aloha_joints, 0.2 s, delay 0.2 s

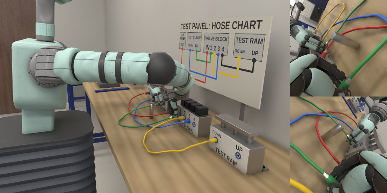R joints 86 53 -88 90 126 -45 -38, 532 -86 47, 15 0 -99, 5 100 1, 8, tips 14 28 105, 20 49 106, 7 48 105. L joints 55 43 -43 96 98 -75 -24, 528 87 44, 28 0 -96, -2 100 -1, 7, tips 12 -25 105, 21 -44 105, 5 -46 105. Torso joints 258. Base. Camera 90 -967 411, 32 91 -27, 94 -33 0
[0.965, 0.755, -0.747, 1.673, 1.709, -1.304, -0.413, 0.08, 0.012, -0.025, 0.105, 0.021, -0.044, 0.105, 0.005, -0.046, 0.105, 1.501, 0.929, -1.530, 1.567, 2.196, -0.777, -0.662, 0.10, 0.014, 0.028, 0.105, 0.020, 0.049, 0.106, 0.007, 0.048, 0.105, 0.258, 0.000, 0.000, 0.000]

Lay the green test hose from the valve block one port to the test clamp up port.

[1.012, 0.740, -0.760, 1.595, 1.807, -1.358, -0.414, 0.00, 0.015, -0.048, 0.096, 0.018, -0.034, 0.101, 0.004, -0.035, 0.099, 1.499, 0.895, -1.507, 1.485, 2.307, -0.881, -0.669, 0.00, 0.016, 0.050, 0.096, 0.018, 0.039, 0.102, 0.005, 0.038, 0.099, 0.258, 0.000, 0.000, 0.000]
